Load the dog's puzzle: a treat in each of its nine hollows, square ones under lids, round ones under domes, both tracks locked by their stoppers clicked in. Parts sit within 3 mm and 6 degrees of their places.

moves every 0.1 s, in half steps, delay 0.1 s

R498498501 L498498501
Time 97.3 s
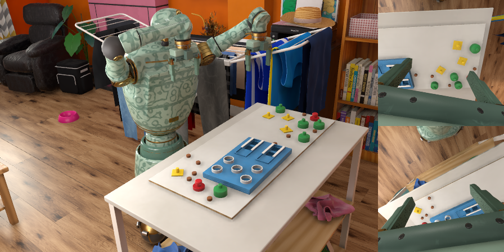C525 R489624630500600501582500557110e423581602 L571626657501600499583500556110e580587727

B501498502
B504494507
L500500500 B508487514
B511481521
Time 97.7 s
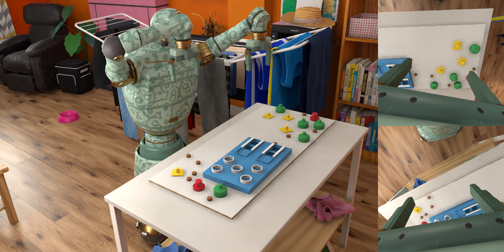C525 R489624630500600501582500558110e423581600 L571626657501600499582500557110e580587727

B515475528
B518471533
R500500500 B521467538
B522465540
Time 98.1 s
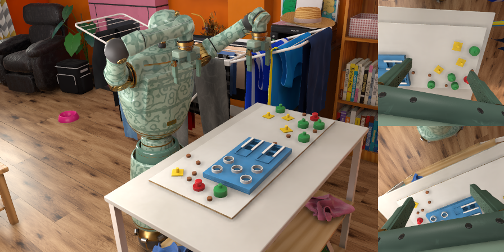C525 R492624621500600501576500565110e428581588 L571626656501600499577500564110e574587727

B523463542
B523463542
B523464541
B522466538
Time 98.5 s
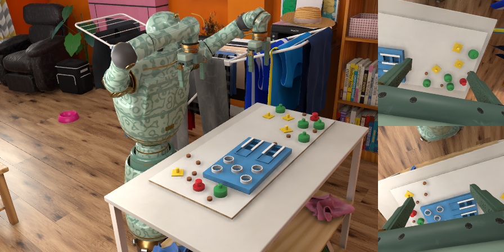C525 R497624611500600501568500574110e437581571 L572626655501600499568500573110e566587726

B519469534
B516473530
B513479524
B509485517
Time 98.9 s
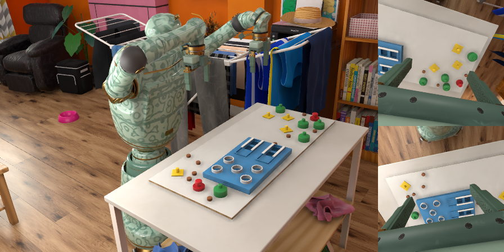C525 R502624603500600501560499580110e447581556 L572626654501600499561500579110e559587724

B505491510
hold
hold
hold
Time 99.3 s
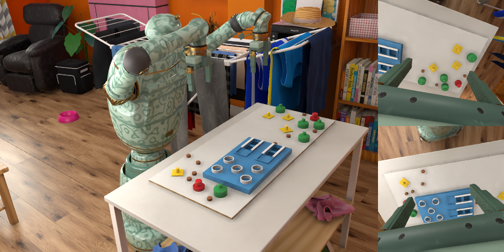C525 R503624601500600501558500581110e451581552 L572626654501600499559500581110e557587723

hold
hold
hold
hold
R492520495500516500460 L518516503500500500460
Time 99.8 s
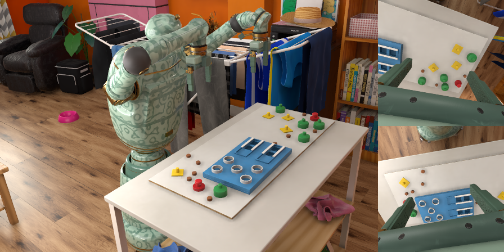C525 R503624601500600501558500581110e451581552 L572626654501600499559500581110e557587723

R487542487500532500460 L539534507500500500460
R484558482500540500460 L556546508500500500460
R483562480500540500462 L562548510500500500463
R480564482500540500500 L560550511
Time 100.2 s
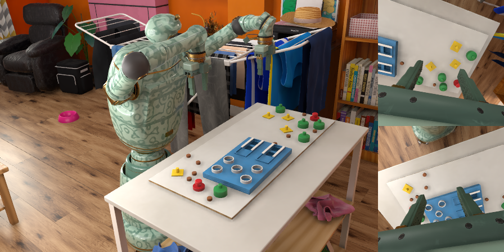C525 R501632599500600501572500569061e449585548 L579632655501600500559500581061e559591723

R480566482500540500500 L560550511
R481566481500540500500 L561550508
R481564481500540500500 L561552508
R481564481500538500500 L559552509
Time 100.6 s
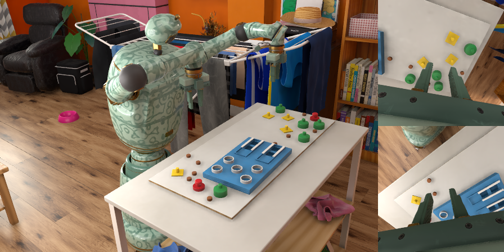C525 R498646594500600501589500545033e447594542 L592643656500600500559500581033e563599722

R480564482500538500500 L559550509
R479566480500540500500 L562552510
R481564481500540500500 L561552508
R481564481500538500500 L561550508
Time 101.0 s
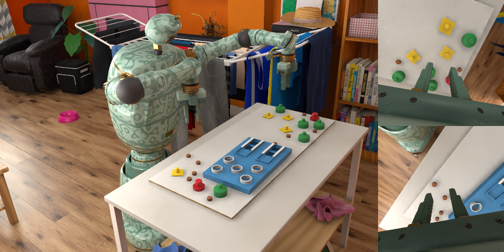C525 R494660590500600501598500517033e443603537 L605654658500600500559500581033e566606719

R480564479500538500500 L562550510
R480562479499540498500 L562552510
R481560481499540498500 L561552508
R486552485500538500500 L552544508
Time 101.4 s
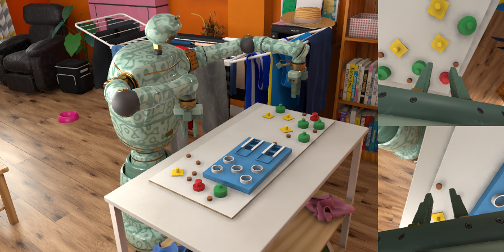C525 R490674585500600501599500489033e439612534 L618666660500600500559500581033e568613713

R488538488500534500500 L539530507
R492520495500522500500 L521514504
L507504500
hold
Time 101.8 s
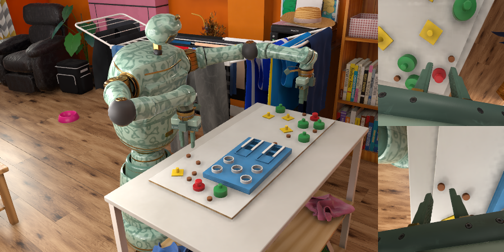C525 R488682583501600501594500466033e436618532 L626673661500600500559500581033e569618706

hold
hold
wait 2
R498498501 L497496499
hold
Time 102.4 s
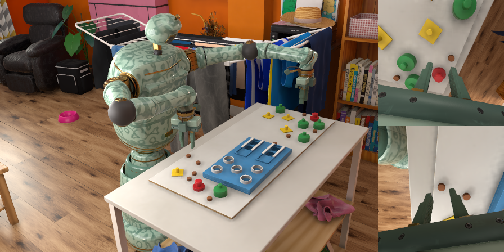C525 R488682583500600501594500465033e436618532 L627673661501600499559500581033e569618706

L500496500
hold
hold
R499526498
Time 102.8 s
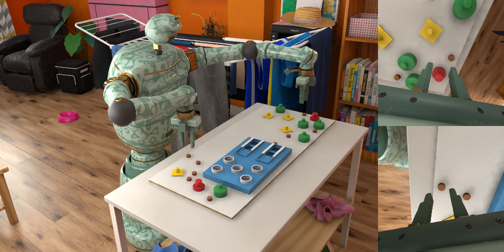C525 R488682583501600501594500465033e436618532 L627672661501600499559500581033e569618706

R499552498
R499554498
R498538501
R498518501
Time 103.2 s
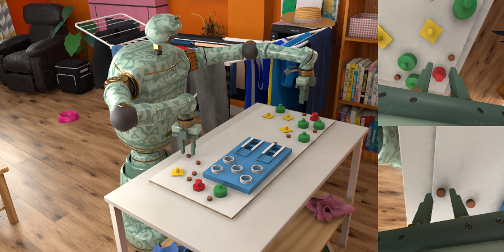C525 R488691582500600501594500465033e437622532 L627673661501600499559500581033e569618706

R498506501
hold
hold
R498498501500500500467
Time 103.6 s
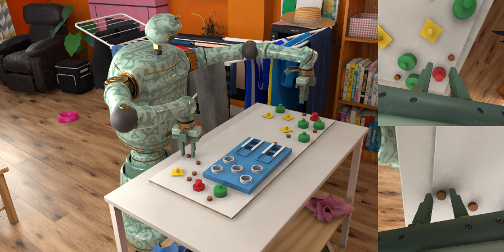C525 R488693583500600501594500465033e437624532 L627672661501600499559500581033e569618706

hold
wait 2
R500496500
R500480500
R503464498
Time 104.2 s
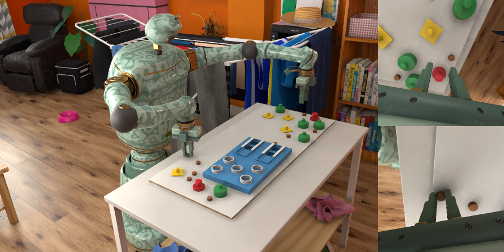C525 R488693583500600501594500465018e437624532 L627673661501600499559500581033e569618706

R520450490500506500500
R542446477498512501500
R565454465500514500500
R579468457500516500500
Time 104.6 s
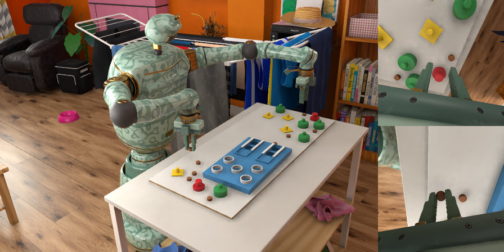C525 R492684580500600500592500461018e438619532 L627672661501600499559500581033e569618706

R588482452499518498500
R591494450499518498500
R593506449499516498500
R589512451499516498500
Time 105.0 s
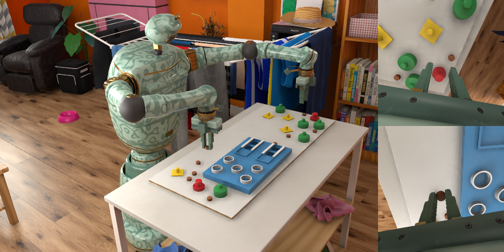C525 R510679570500600501587501450018e447616535 L627672661501600499559500581033e569618706

R576512459496514498500
R556512469496510498500
R532508483499506498500
R510504494
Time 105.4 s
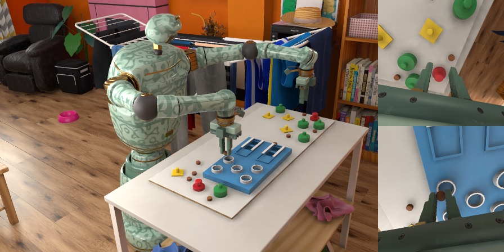C525 R526681561500600500581500442018e457618540 L627673661501600499559500581033e569618706

hold
hold
R499506503
R499512503
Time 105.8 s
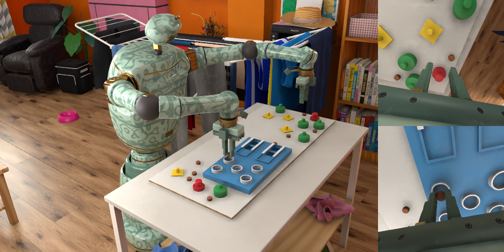C525 R527682560501600500581500441018e458618540 L627672661501600499559500581033e569618706

R499514503
R498512501
R498508501
hold
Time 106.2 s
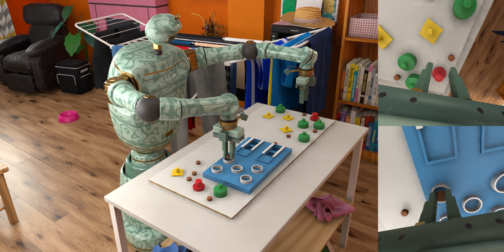C525 R528684561501600500581500441018e458620540 L627673661501600499559500581033e569618706

R498500501
hold
R498500501499500498515
hold
R498498501500500500500
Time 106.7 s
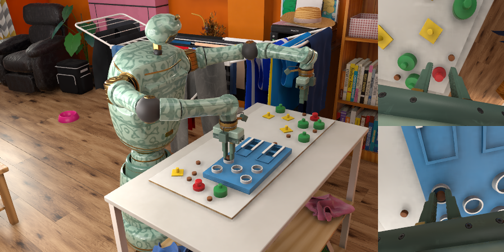C525 R527685561501600500581500441018e458620540 L627673661501600499559500581033e569618706

hold
R500496500
R499484498
R492470498
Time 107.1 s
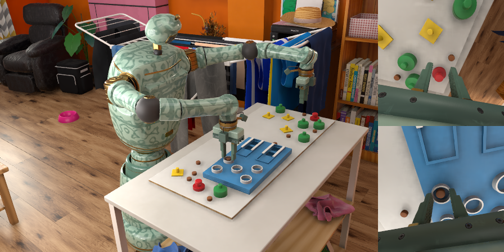C525 R527685561501600500581499441033e458620540 L627673661501600499559500581033e569618706

R466472490
R440482478
R416490469
R405494466
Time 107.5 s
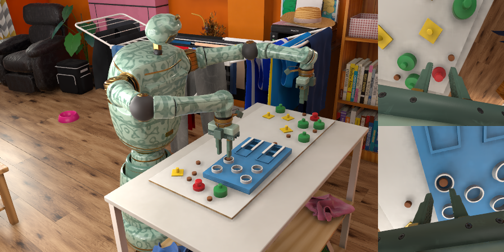C525 R521681558501600500581499441033e451617537 L627673661501600499559500581033e569618706

R400500467
R403506467
R420510471
R438512479
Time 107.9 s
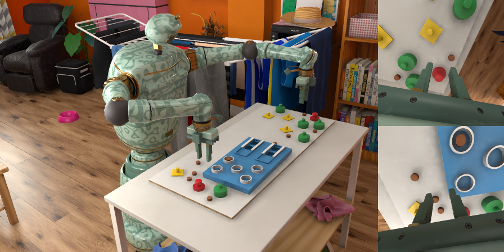C525 R501680551502600500581499441033e431617531 L627673661501600499559500581033e569618706

R465508488
R486502497
hold
hold
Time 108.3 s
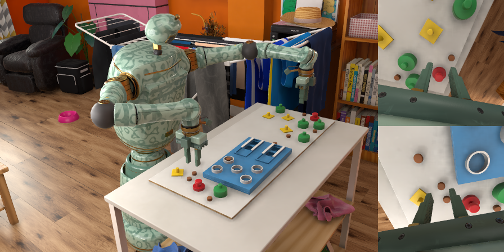C525 R493682548501600500581499441033e422618530 L627673661501600499559500581033e569618706

R502526499
R503552501
R501554502
R499538503
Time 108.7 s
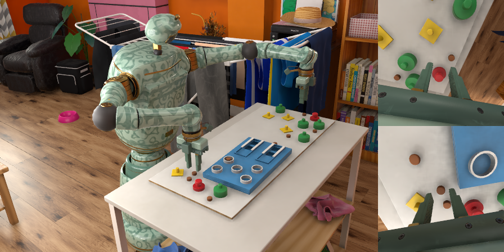C525 R493689548501600500581500441033e423621530 L627673661501600499559500581033e569618706

R498520501
hold
hold
hold
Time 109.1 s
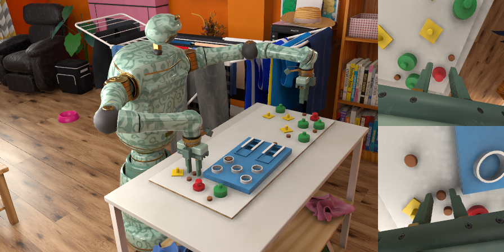C525 R493693548501600500581499441033e424623530 L627672661501600499559500581033e569618706

R500498500500500500467
hold
hold
hold
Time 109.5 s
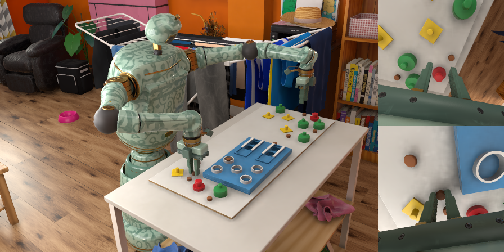C525 R493693548501600500581500441017e424623530 L627673661501600499559500581033e569618706

R498488501
R498472501
R507454500
R522444498
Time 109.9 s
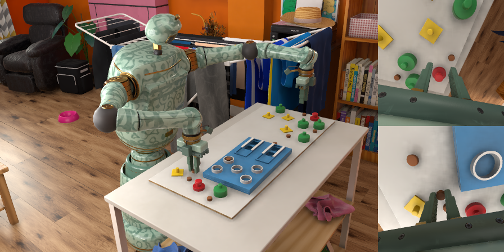C525 R493689548501600500581499441016e424622530 L627673661501600499559500581033e569618706

R546448495
R572464492
R589482489
R595492487
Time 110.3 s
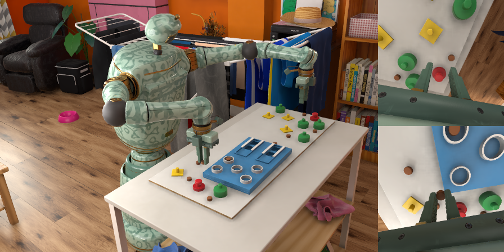C525 R505680547500600500581500441016e432618531 L627672661501600500559500581033e569618706

R595498487
R597504486
R588510487
R571512490
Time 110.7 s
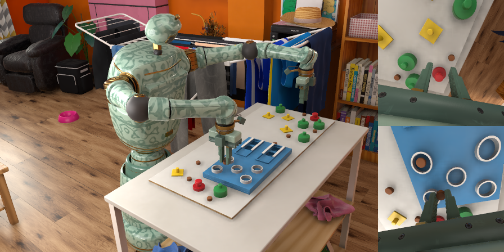C525 R525680544500600501581501441016e451617537 L627672661501600500559500581033e569618706

R544508495
R520504498
hold
hold
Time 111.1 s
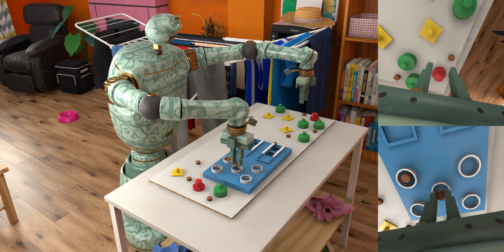C525 R533682543500600500581500441016e460619542 L627672661501600499559500581033e569618706

hold
R497504499
R497510499
R500514500
R500516500
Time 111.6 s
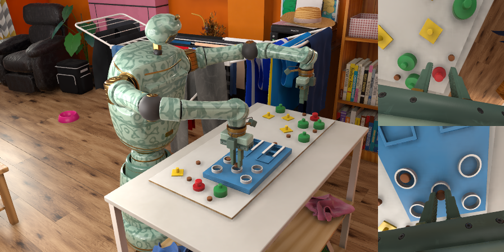C525 R533683543501600500581500441016e460620542 L627673661501600499559500581033e569618706

hold
hold
R498498501
hold
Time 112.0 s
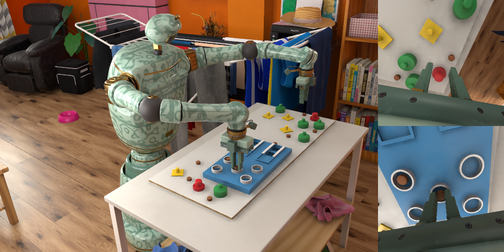C525 R533685543501600500581499441016e460621542 L627672661501600499559500581033e569618706

R498498501500500500517
hold
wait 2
R500496500
R500484500
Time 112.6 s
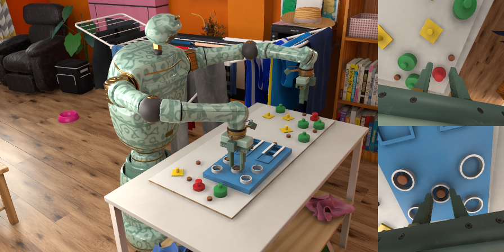C525 R533685543501600500581500441033e460621542 L627673661501600499559500581033e569618706

R496472498
R479472477
R462480453
R446488434
